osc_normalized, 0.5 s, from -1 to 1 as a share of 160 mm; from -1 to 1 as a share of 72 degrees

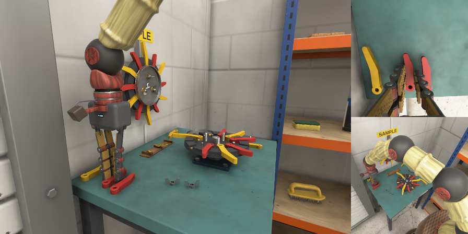R 746 31 25, 0 -1 -100, -100 9 0, 16. Base. Camera 430 372 260, 39 -90 -21, -92 -39 0

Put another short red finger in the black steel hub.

[-0.061, -0.090, 0.235, 0.005, 0.002, 0.131, 0.85, 0.000, 0.000, 0.000]
